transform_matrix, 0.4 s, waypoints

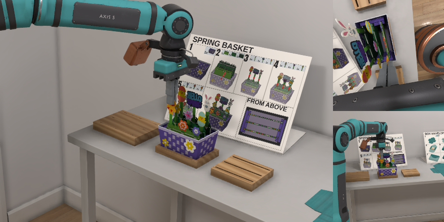R 429 -481 166, 0 0 -100, -92 39 0, 1. Camera -977 -875 735, 89 26 -38, 29 -96 3
matrix: -0.389 -0.921 0.001 0.429 -0.921 0.389 0.000 -0.481 0.000 -0.001 -1.000 0.166; gripper: 0.001

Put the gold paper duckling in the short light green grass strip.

matrix: -0.389 -0.921 0.003 0.430 -0.921 0.389 -0.001 -0.481 -0.001 -0.003 -1.000 0.140; gripper: 0.000
